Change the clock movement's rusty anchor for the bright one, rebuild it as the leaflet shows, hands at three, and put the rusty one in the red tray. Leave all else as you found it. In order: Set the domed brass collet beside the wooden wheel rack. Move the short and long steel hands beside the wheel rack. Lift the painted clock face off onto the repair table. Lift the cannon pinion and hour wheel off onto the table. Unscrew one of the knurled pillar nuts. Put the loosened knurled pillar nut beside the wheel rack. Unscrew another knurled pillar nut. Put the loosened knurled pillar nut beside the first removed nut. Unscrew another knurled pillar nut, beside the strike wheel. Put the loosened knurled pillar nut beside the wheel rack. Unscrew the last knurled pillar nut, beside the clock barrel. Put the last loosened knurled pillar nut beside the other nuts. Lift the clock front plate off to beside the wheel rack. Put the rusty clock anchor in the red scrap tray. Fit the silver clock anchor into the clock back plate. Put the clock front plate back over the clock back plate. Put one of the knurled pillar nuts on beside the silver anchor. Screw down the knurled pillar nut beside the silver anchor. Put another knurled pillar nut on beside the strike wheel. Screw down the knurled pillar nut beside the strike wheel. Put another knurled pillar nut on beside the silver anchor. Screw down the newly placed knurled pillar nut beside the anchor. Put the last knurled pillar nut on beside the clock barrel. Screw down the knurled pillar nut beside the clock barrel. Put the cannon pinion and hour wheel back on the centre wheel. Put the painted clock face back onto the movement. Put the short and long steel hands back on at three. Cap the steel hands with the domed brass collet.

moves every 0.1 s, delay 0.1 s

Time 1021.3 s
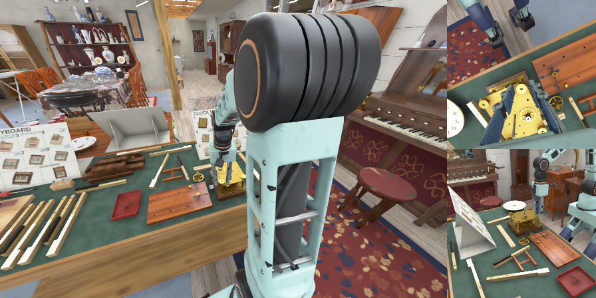C535 R499621363497600500402497480039e515508288

R500500501500477500500
R500500501500489500500
hold
hold
hold
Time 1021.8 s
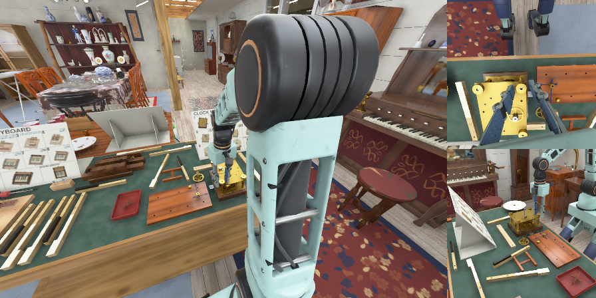C535 R499621363497600499414497449039e515508288

hold
hold
hold
R500500500500500500461
hold
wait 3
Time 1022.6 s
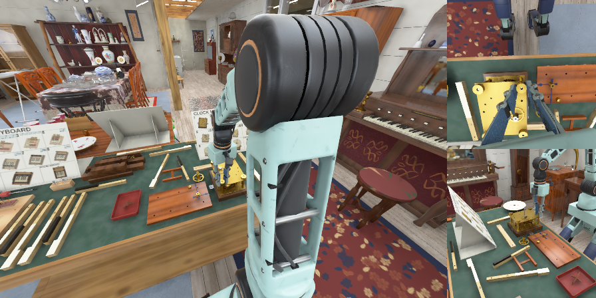C535 R499621363497600499414497449025e515508288

hold
hold
hold
hold
hold
hold
R500500500
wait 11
R500500500500509500500
R500500500500525500500
R500500500500536500500
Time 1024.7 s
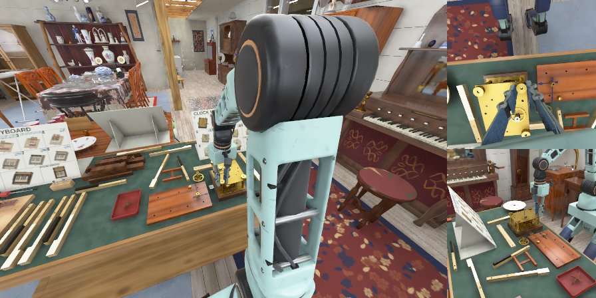C535 R499621363497600499411497454025e515508288

R500500500500538500500
R500500500500538500500
R500500500500539500500
R500500500500539500500
R500500500500539500500
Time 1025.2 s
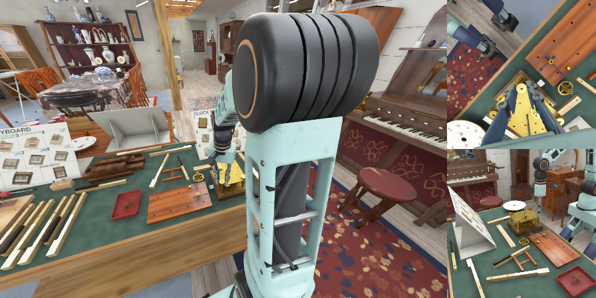C535 R499621363497600502405497531025e514508288

R500500500500539500500
R500500500500539500500
R500500500500539500500
R500500500500538500500
R500500500500539500500
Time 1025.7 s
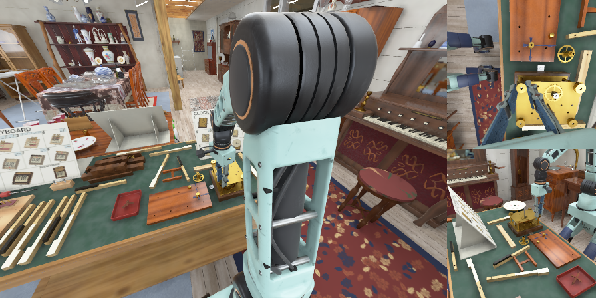C535 R499621362499600503451497587025e513508287

R500500500500539500500
R500500500500540500500
R500500500500539500500
R500500500500538500500
R500500500500539501500
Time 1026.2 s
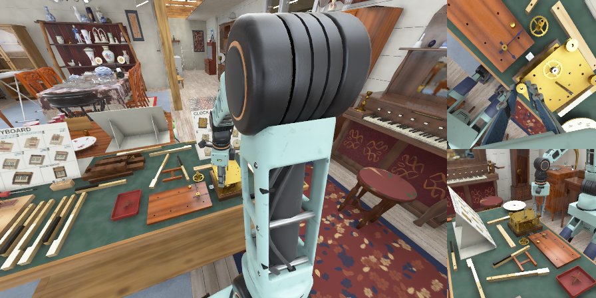C535 R498621362501600503516497599025e512508287

R500500500500539501500
R500500500500540500500
R500500500499539500500
R500500500500530500500
R500500500500514500500
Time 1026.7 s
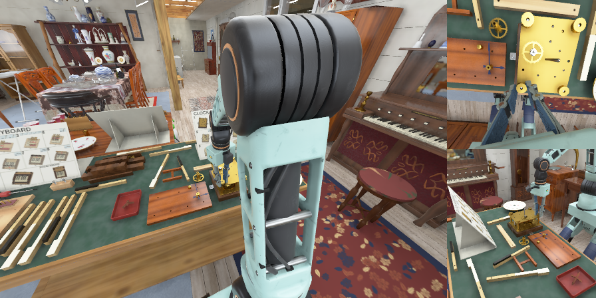C535 R497621362502600501579497561025e511508287

hold
hold
R500500500500500500514
hold
hold
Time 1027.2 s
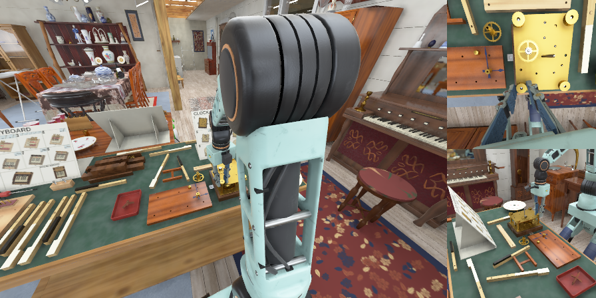C535 R497621362503600501586497550035e511508287

hold
hold
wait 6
R500500500500493500500
R500500500500481500500
R500500500500473500500
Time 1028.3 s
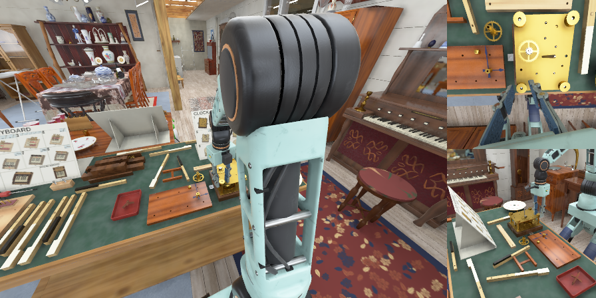C535 R497621362502600501584497554039e511508287

R500500500500470500500
R500500500500469500500
R500500500500469500500
R500500500500470500500
R501500501500470500500
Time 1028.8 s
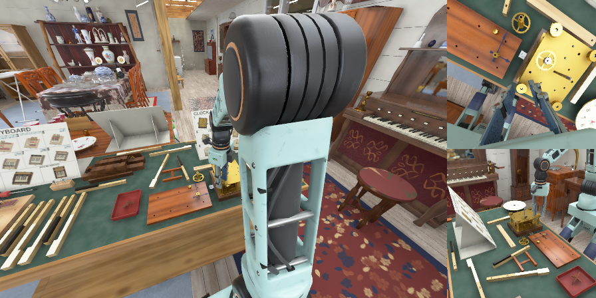C535 R498621362502600502548497588039e512508287

R500500501500470500500
R500500500500470500500
R500500499500470500500
R500500499500469500500
R500500500500469500500
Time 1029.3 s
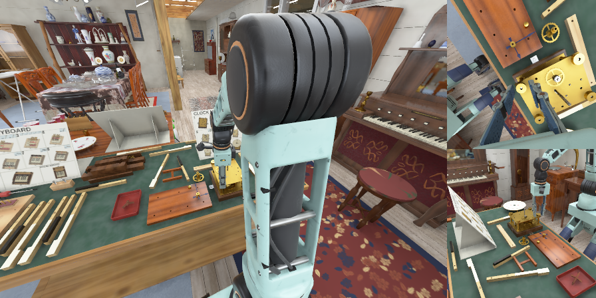C535 R498621362500600503492497600039e513508287

R500500500500470500500
R499500500500470500500
R500500500500470500500
R500500500500470500500
R500500500500470500500
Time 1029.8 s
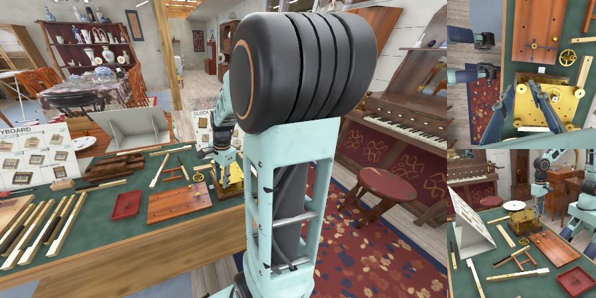C535 R499621362498600503434497575039e514508287

R500500500500470500500
R500500500500470500500
R500500500500470500500
R500500500500470500500
R500500500500470500500
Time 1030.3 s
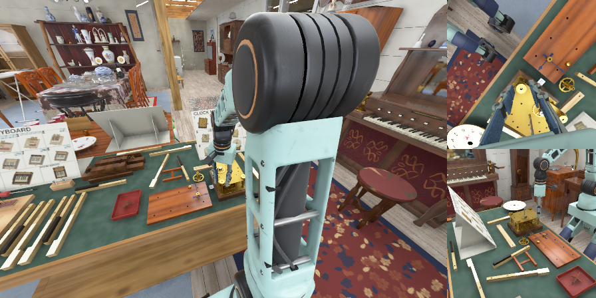C535 R499621363497600501404497526039e514508288

R500500500500470500500
R500500500500469500500
R499500500500470500500
R500500500500470500500
R500500501500477500500
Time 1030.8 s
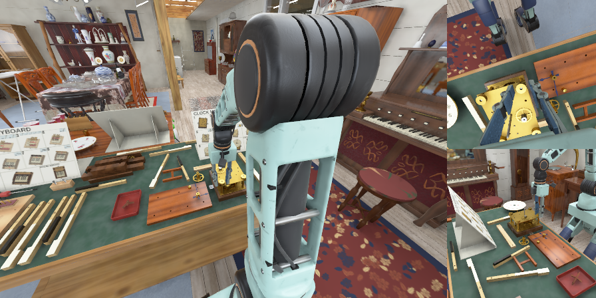C535 R499621363497600500405497469039e515508288

R500500501500490500500
R500500500
R500500500500500500500
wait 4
R500500500500500500461
hold
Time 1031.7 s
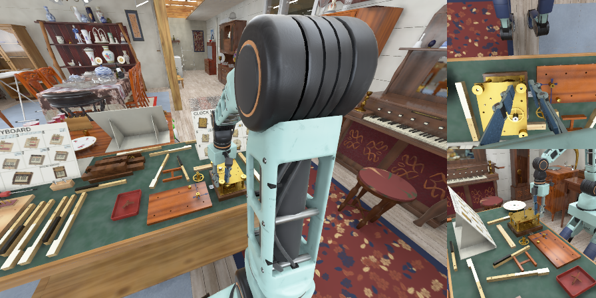C535 R498621363497600499414497450039e515508289

hold
hold
hold
hold
hold
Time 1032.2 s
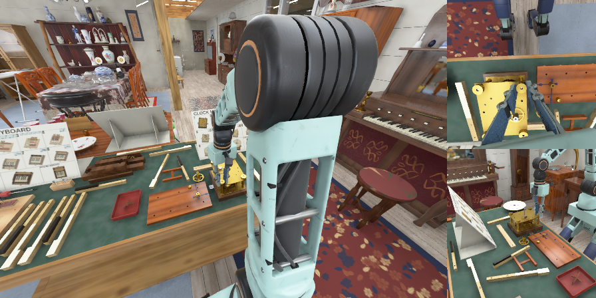C535 R499621363497600499414497450025e515508289

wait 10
R500500500
hold
hold
hold
hold
hold
R500500500500509500500
R500500500500525500500
R500500500500535500500
R500500500500538500500
R500500500500539500500
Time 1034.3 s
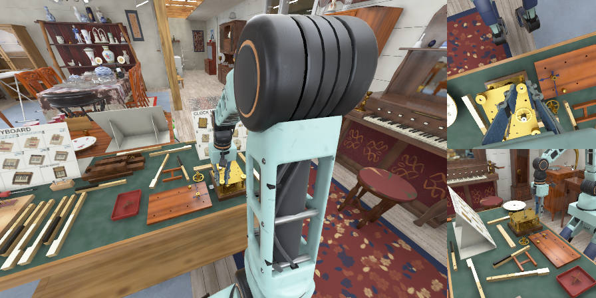C535 R499621363497600500402497480025e515508288

R500500500500540500500
R500500500500539500500
R500500500500539500500
R500500500500539500500
R500500500500539500500
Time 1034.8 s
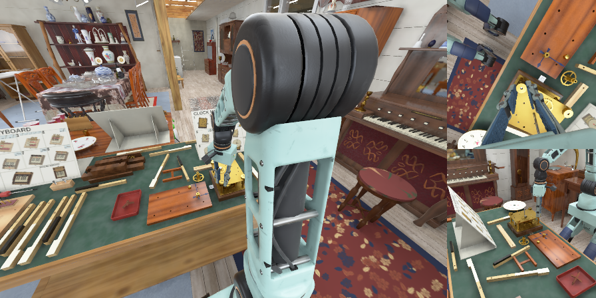C535 R499621362498600502414497552025e514508288

R500500500500539500500
R500500500500539500500
R500500500500539500500
R500500500500539500500
R500500500500539500500
